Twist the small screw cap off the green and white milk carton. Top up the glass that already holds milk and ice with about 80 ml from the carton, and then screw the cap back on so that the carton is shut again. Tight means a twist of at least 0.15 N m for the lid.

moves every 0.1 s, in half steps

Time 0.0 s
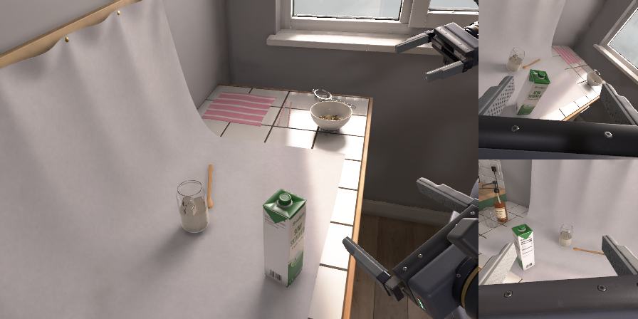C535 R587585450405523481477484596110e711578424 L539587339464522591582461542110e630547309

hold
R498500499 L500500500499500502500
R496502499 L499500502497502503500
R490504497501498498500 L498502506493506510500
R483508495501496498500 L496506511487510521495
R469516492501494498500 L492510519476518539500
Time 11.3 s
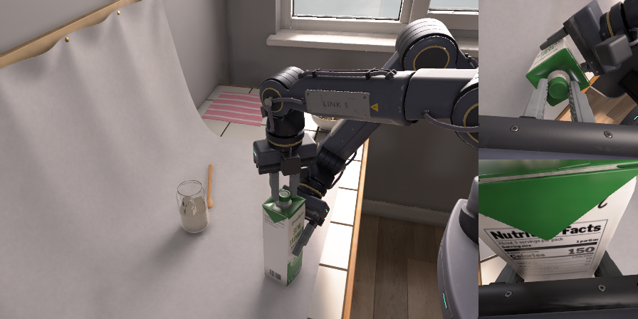C535 R512667397447552433422500563067e582568425 L514632399500600500598500520026e573556349

hold
hold
hold
L504498499
L504496499
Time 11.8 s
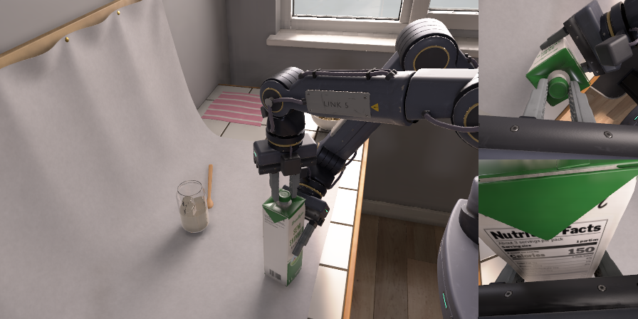C535 R512667397447553433422501562067e582568425 L514632399500600500598500521026e573556349

hold
hold
hold
L503496499
L503492499
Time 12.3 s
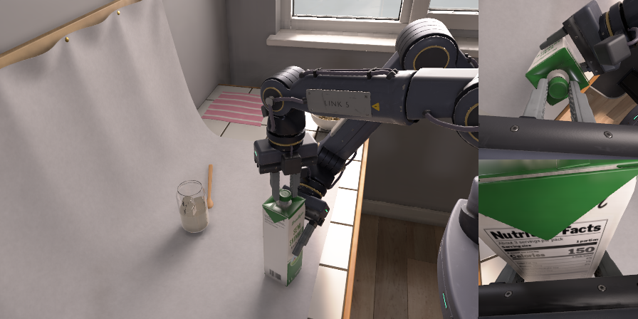C535 R512667397447553433422501562067e582568425 L515631399500600500598500521026e573556349

L501478498
L496466499504500501500
L479466500516502503500
L458476500528502504500
L437490499540502506500
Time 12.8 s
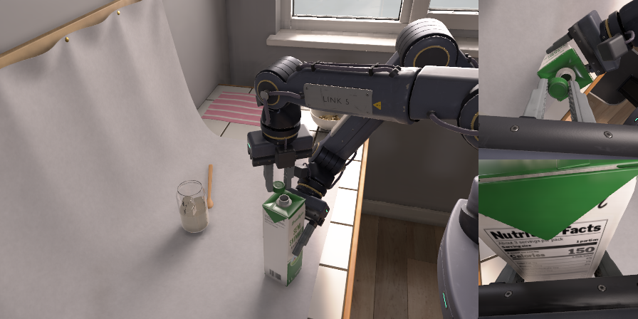C535 R512667397447552433422500562067e582568425 L510625399498599511598500520026e572555345

R502494501 L427500498548502508500
R501490498 L421504499551502510500
R501482498 L421506499551502510500
R503470499 L423522497552504508500
R504460501 L421540497554504508500
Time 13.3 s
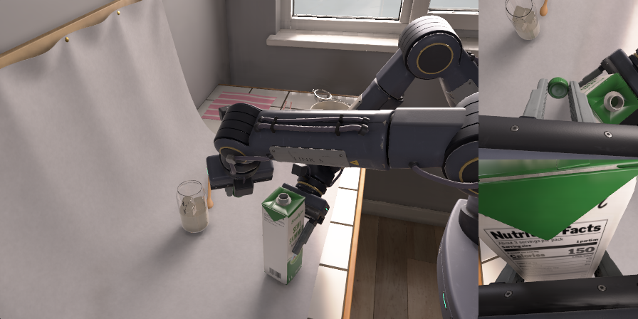C535 R512664397447553434422500563067e584566425 L489627399493585553599498516026e561559331

R502456501 L421554497553502510500
R502458501 L426558496551502510500
R502466501 L432554496546502508500
R502476501 L439548496542500507500
R504484501 L453536496534500506500
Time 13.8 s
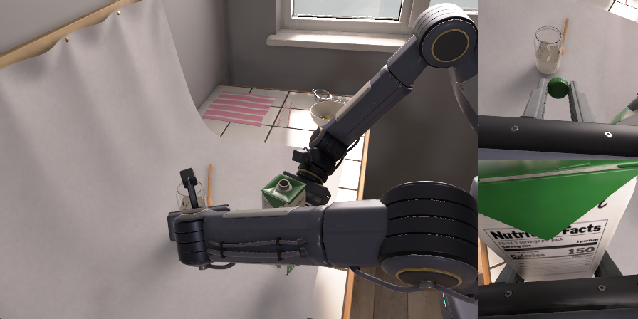C535 R512656397447553434422500563067e589562425 L470641398489554583599499514026e542578319

Re500500492 L470524497524500505500
R504492501 L485514500514500502500
L496506501
L500500500502500501500
L502498501
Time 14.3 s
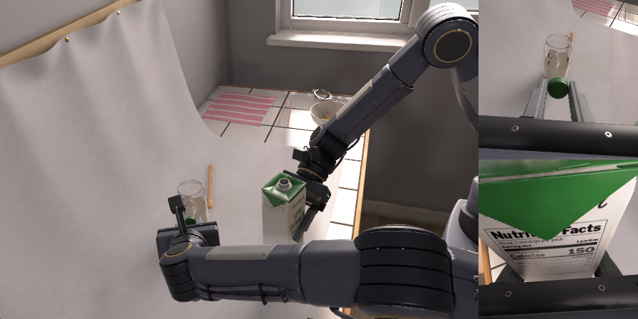C535 R512655397447553434422500563067e590561424 L465645397488544589599500514026e537587315

hold
hold
hold
hold
L504498501
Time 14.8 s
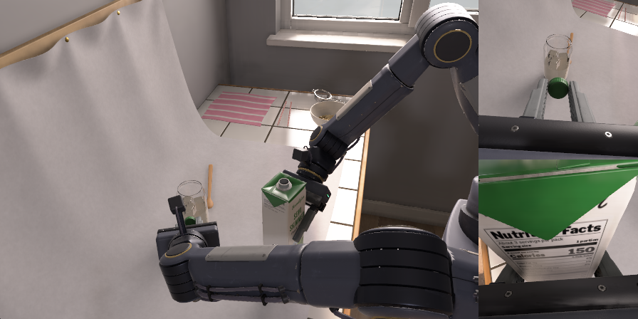C535 R512655397447553434422500563067e589561424 L465645397488544589599500514026e537587315

hold
hold
L504498501
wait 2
R501494503
R500494506500502500500
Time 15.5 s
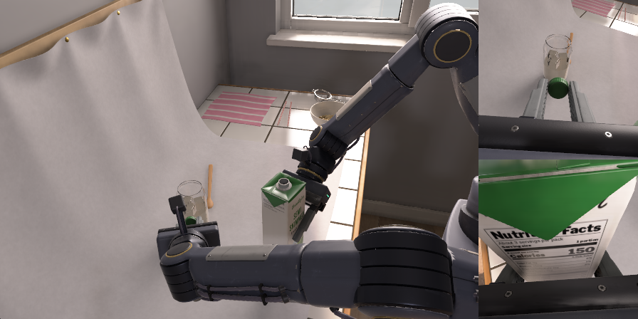C535 R512655397447553434422500563067e589561424 L465645397488544589599500514026e537587315

R493494517500504500500
R485494529502508501500
R475494547502512501500
R466492563502516501500
R456492581504520501500
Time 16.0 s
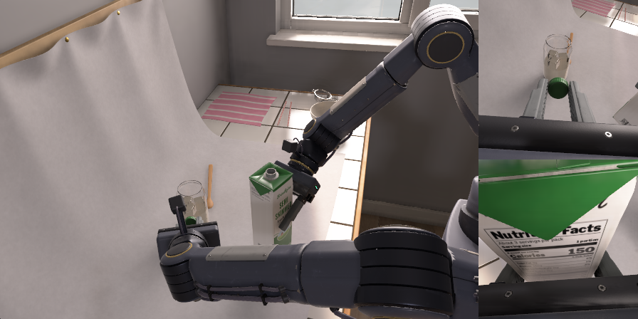C535 R506655406442554439428500569067e588563426 L465645397488544589599500514026e537587315

R446492592504524501500
R442492599504526499500e477522512
R440492605504528499500
R440492605506528500500
R443492604508528500500
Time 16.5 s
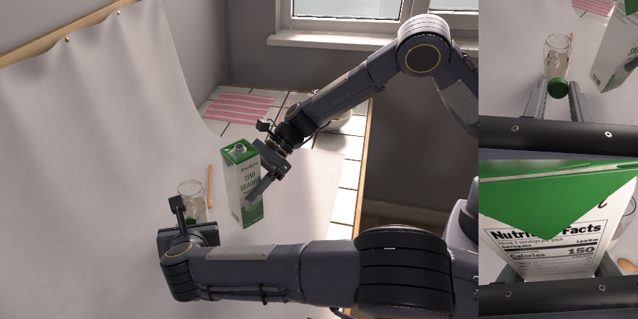C535 R488655434430558459447496585067e583568430 L465645398488544589599500514026e537587315

R443494604515526498500
R449496597521524494500e466536487
R455500585528520490500
R465502567533516487500
R472500556533512487500
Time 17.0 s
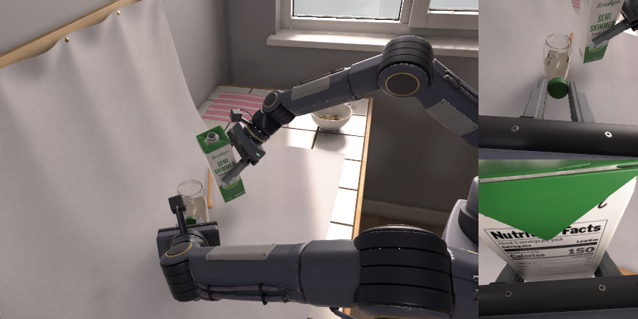C535 R476656456430570487462480590067e575577426 L465645398488544589599500514026e538587315

R478498552533510489500
R480498544530508490500
R482496536524508491500
R489496528518506495500
R494494519513504498500
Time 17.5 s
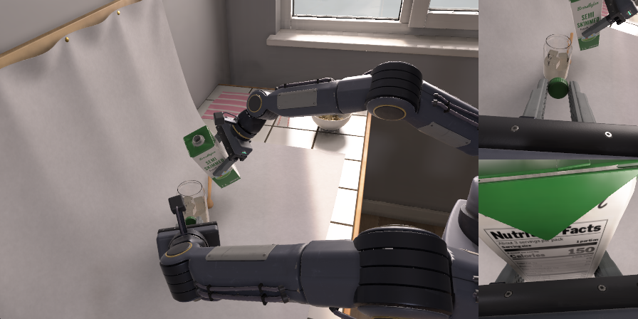C535 R471658466436577507466464587067e569586419 L465645397488544589599500514026e538587315

R499494510507502498500
R501492504504500499500
R503494503
R504494501502500501500
hold
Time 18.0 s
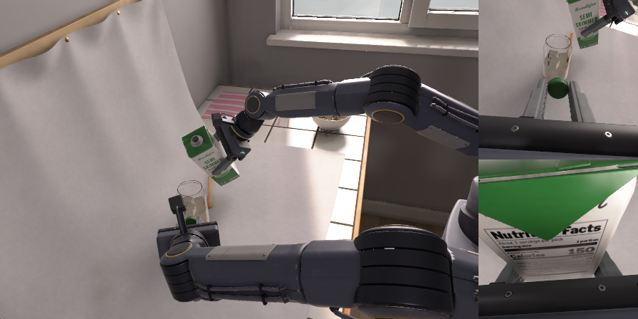C535 R470658467437577510466461586067e568587419 L465645397488544589599500514026e538587315

hold
R503492499503500499500
R503492499505500497500
R503494497509500497500
R503496497512500495500
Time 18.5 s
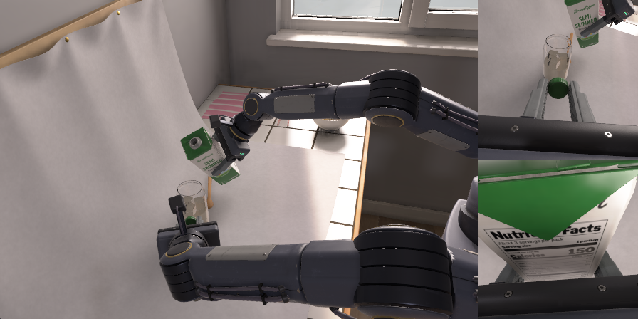C535 R470658467439578513465458584067e568588417 L465645398488544589599500514026e538587315

R502496494518500491500
R499496496523500488500
R500496494527500487500
R503496497529500486500
R506490502529500486500
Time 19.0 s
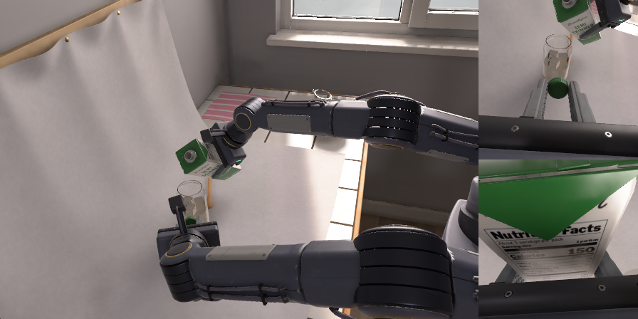C535 R469658466449580531459446573067e565595407 L465645397488544589599500514026e538587315

R509484511530500484500
R512482516530500484500
R513482519530500484500
R514480517528500485500
R512478514525500487500
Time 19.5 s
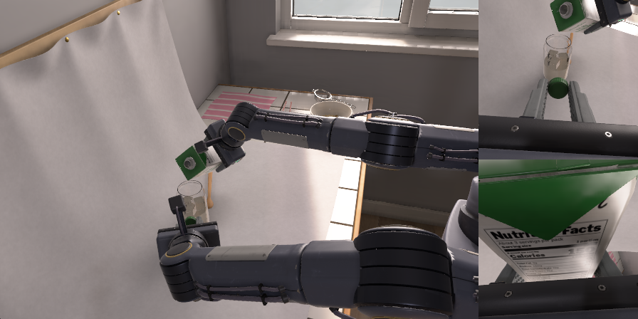C535 R472655470460576552450435557067e564603402 L465645397488544589599500514026e538587315

R510480514522500490500
R510482514519498491500
R510486509513500493500
R508488507508500496500
hold
